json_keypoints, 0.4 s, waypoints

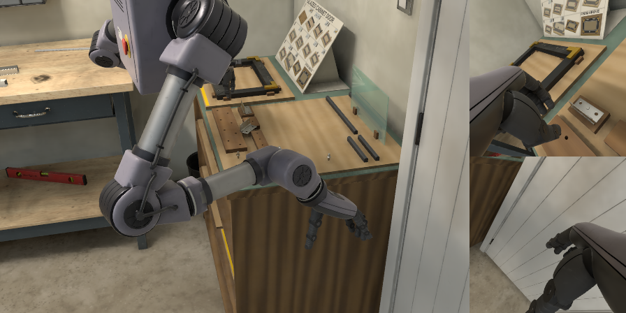R 257 -318 93, -1 -10 -100, 100 5 -2, 96, tips 15 -12 123, 26 105 124, 5 106 125, -16 106 122, -40 102 103. L 316 503 104, 10 3 -99, -49 -87 -7, 25, tips 15 -27 125, 22 -67 125, 5 -67 125, -11 -40 66, -27 -38 60. Base. Camera -238 -1110 843, 28 81 -51, 94 -35 -4
{"right": {"points": [258.2, -306.1, 212.5, 198.9, -320.5, 94.0, 314.7, -315.0, 92.2], "thumb": [15.0, -12.0, 123.1], "index": [25.9, 105.4, 124.4], "middle": [5.0, 106.2, 125.3], "ring": [-16.1, 106.2, 121.7], "little": [-39.7, 102.0, 103.2]}, "left": {"points": [304.0, 499.8, 223.2, 304.9, 483.3, 102.2, 327.2, 522.5, 105.4], "thumb": [15.4, -26.9, 124.6], "index": [22.3, -67.4, 125.0], "middle": [5.0, -66.9, 125.3], "ring": [-11.3, -40.1, 66.2], "little": [-27.0, -37.6, 59.9]}, "base": [0.0, 0.0, 0.000]}

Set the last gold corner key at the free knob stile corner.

{"right": {"points": [258.0, -306.1, 212.5, 198.8, -320.5, 94.0, 314.7, -315.0, 92.2]}, "left": {"points": [281.1, 419.5, 222.4, 279.5, 402.3, 101.5, 316.8, 427.9, 105.9], "thumb": [15.5, -26.6, 124.7], "index": [22.5, -67.3, 125.1], "middle": [5.0, -67.1, 125.4], "ring": [-11.3, -40.0, 66.2], "little": [-27.0, -37.6, 60.0]}, "base": [0.1, 0.1, 0.000]}
